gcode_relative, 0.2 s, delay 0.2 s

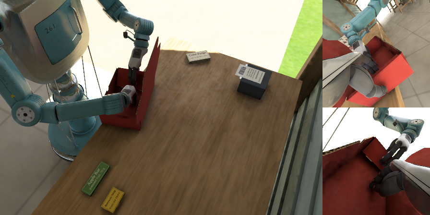R 452 -34 796, 6 20 -98, -17 97 19, 0, tips 13 46 122, 21 45 123, 6 50 125. L 411 74 831, 4 -15 -99, -23 96 -15, 47, tips 15 -19 124, 21 -80 125, 4 -82 125. Base. Camera 857 -576 1689, -26 52 -81, 90 43 0

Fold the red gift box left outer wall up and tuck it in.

T2 G91 G1 X-0.5 Y0.6 Z-1.2 A0.5 B-0.3 C0.0 S35.7
T2 M100 (thumb) -0.1 -2.0 0.0
T2 M100 (index) 0.0 3.1 0.0
T2 M100 (middle) 0.0 2.7 0.1
